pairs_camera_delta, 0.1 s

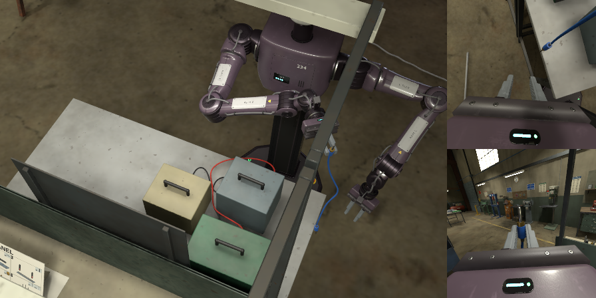R 340 5 1670, 24 80 -54, -97 20 -13, 17. L 507 260 2073, -30 72 62, -70 -61 38, 35. Base. Camera 2046, 0 -53 -85

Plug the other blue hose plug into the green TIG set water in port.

R: position x=-7 y=+11 z=-15 rotation rx=-2.1 ry=+0.0 rz=-0.6 grip=-16 | L: position x=+0 y=+0 z=+0 | base forward=+0 left=+0 turn_left=+0.0
